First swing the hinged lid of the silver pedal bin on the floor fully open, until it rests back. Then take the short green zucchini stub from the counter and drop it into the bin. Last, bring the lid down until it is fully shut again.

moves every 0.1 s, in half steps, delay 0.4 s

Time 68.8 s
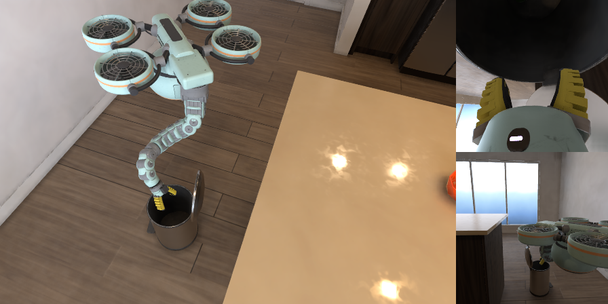C553 R437819414546583468543511589071e424773470

R508448502477468512500
R509448504477468512497
R509448504477468512500
R511448502477470512497
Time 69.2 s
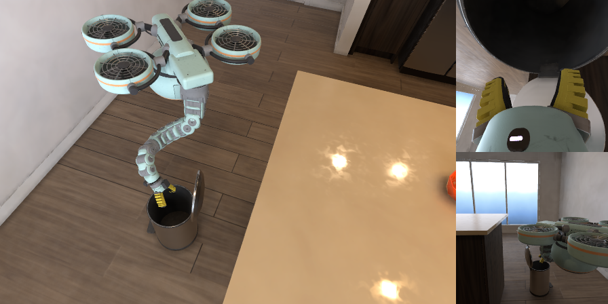C553 R438810414547581464526526593065e422770472

R511448502477470512500
R511448502477470512497
R514448503477468512500
R514450503477470512497
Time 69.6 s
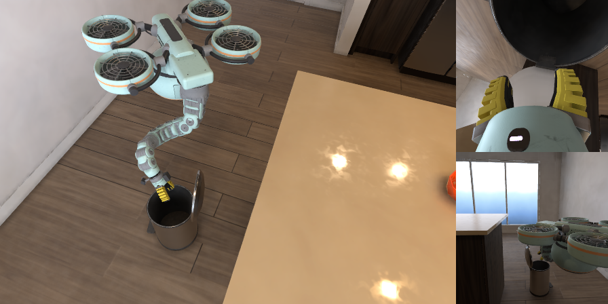C553 R440800415548579462505541591062e421767474

R515452505477470512500
R515452505475470513497
R517452504475470513500
R518452503475470513500e494478499
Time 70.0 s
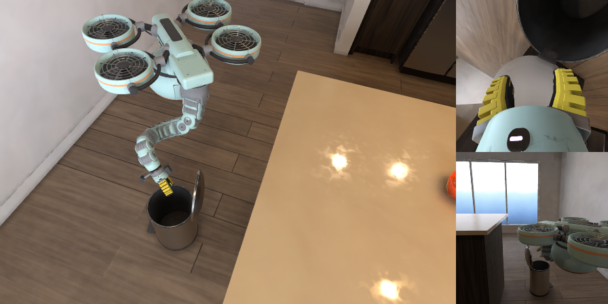C553 R442790415549577459482554582059e419763475

R519454504475470513500e494470506
R519456504475470513496e494472506
R520458506477470512506e494480499
R522458505478470514507
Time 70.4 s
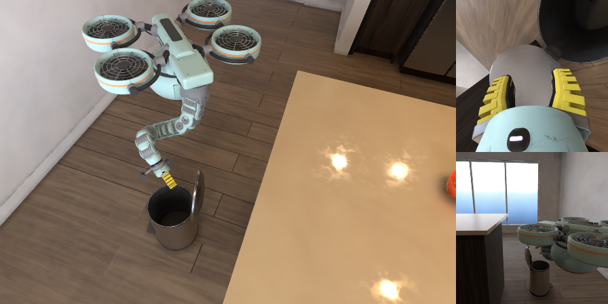C553 R446780416550575457461564566057e417760475

R524460504476470515500
R528462503475470513505e495478496
R530466502477470512500e498478497
R533468503478470514500
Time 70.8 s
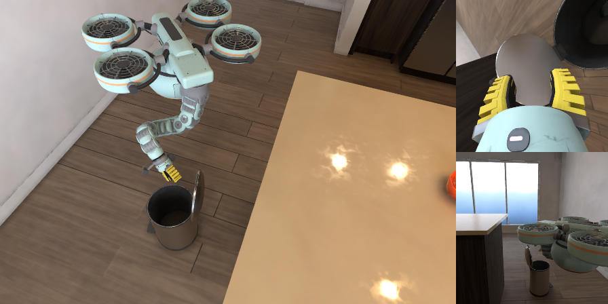C553 R450771418553572455443569544054e416755476

R535470503477470517500
R536474501477470517506
R540480500480470517500
R542484499480470517500
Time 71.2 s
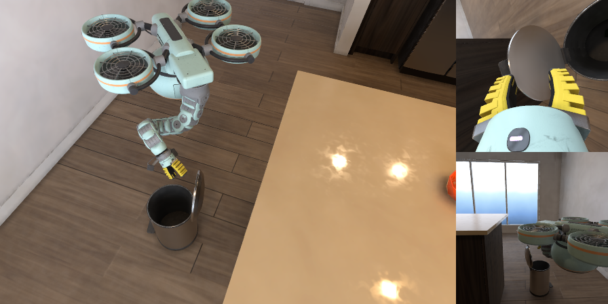C553 R455764418555570454430568520051e416751474

R544490498481474519500
R543496494483476518500
R541508490488482515500
R537520484492488510500
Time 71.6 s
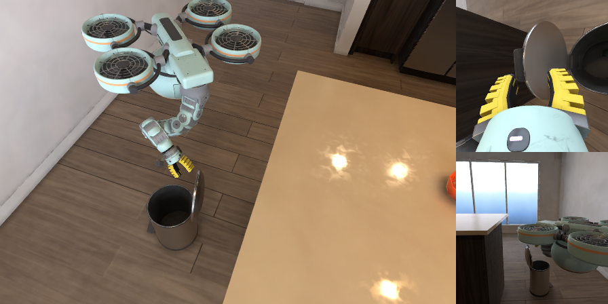C553 R463759419556570455420560494048e417748470

R530528481496496505500
R526532481
R519526485e513510499
R512518490e510502501
